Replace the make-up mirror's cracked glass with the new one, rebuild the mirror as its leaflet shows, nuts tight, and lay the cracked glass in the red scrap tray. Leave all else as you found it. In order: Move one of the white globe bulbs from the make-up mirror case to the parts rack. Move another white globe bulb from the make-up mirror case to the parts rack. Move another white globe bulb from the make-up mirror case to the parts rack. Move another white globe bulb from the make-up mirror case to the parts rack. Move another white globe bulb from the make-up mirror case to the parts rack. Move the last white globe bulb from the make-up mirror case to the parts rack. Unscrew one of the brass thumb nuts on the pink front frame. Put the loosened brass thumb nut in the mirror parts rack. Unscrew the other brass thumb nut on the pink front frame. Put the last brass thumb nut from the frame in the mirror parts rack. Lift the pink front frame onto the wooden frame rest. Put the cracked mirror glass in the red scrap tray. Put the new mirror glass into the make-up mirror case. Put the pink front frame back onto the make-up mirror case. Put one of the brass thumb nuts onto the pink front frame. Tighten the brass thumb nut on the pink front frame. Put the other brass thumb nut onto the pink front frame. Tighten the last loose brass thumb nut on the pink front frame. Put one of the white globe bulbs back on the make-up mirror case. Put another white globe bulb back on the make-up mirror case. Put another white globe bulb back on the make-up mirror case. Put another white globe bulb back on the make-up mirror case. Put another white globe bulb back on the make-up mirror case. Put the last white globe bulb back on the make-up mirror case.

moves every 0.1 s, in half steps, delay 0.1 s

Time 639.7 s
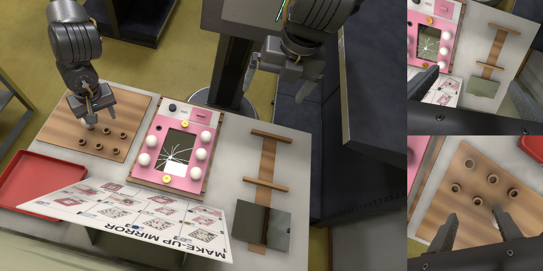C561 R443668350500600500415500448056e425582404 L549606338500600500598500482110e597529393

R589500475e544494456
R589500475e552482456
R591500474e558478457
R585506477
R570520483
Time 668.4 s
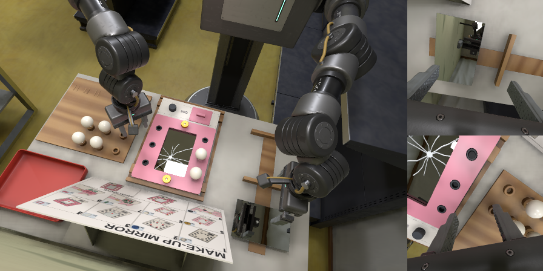C561 R468668344500600500415500448056e438579393 L565658292500600500527501596110e585589355

R587500475
R585500475
R583502478e560500465
R585502477
R583500476
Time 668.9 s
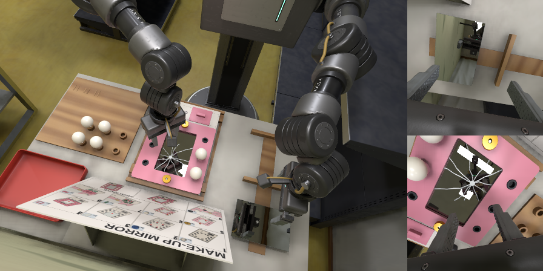C561 R491669338500600500415500448056e455580382 L565658292500600500527501596110e585589355

R585500475
R585502475
R581508478e573506476
R564522482
R542534487
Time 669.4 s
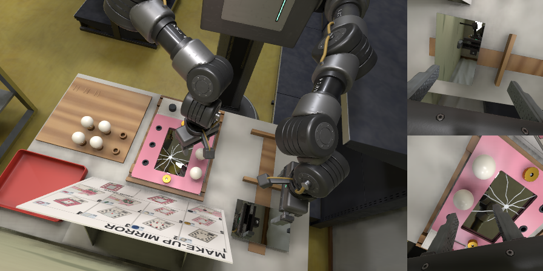C561 R513671332500600500415500448056e474583375 L565658292499600500527501596110e585589355

R519540494
R505542497
R500536500
R500528500
R500516500
